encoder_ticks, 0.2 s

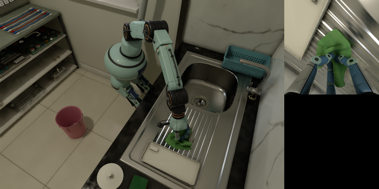R joints 44 46 64 12 44 -149, 498 -493 850, 24 -20 -95, -13 96 -24, 6, tips 0 0 146, -3 16 143, -17 5 141. Torso joints 183. Base. Camera 543 -958 1714, -31 56 -77, 88 47 -1
2551,2576,2772,2185,2550,350,6,0,0,146,-3,16,143,-17,5,141,183,0,0,2048

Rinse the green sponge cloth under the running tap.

2527,2534,2862,2174,2503,370,14,0,23,130,-19,-11,124,1,-1,132,182,0,0,2048
